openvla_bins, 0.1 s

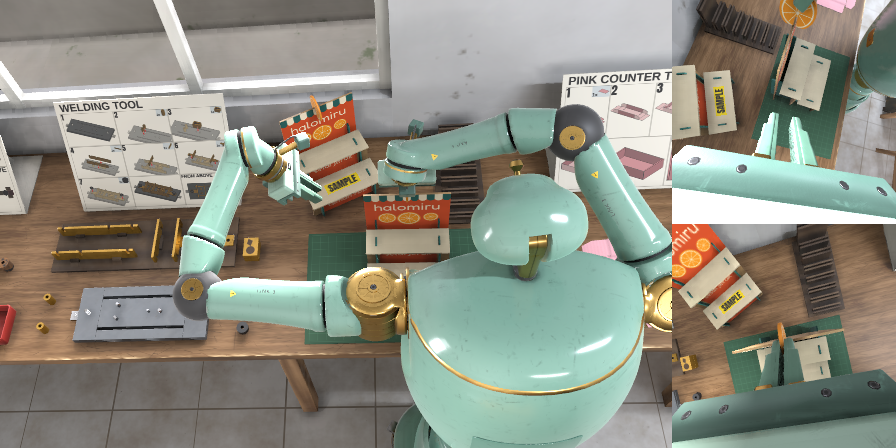R 149 -87 1471, 10 13 99, 99 -2 -10, 3. L -44 -65 1473, 63 37 68, 6 85 -52, 16. Base. Camera 1507, -10 -51 -86

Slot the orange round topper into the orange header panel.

128 128 129 128 128 128 0 128 128 128 128 128 128 36 128 128 128
